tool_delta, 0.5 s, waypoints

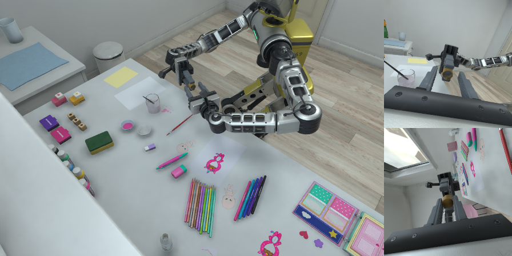R -10 678 820, 40 0 -92, 0 100 0, 24. L -1 676 800, -41 0 91, 91 -1 41, 50. Camera 837, -1 76 65, 100 1 0

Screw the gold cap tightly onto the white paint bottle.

R500500500500500500494 L500501477500500500510
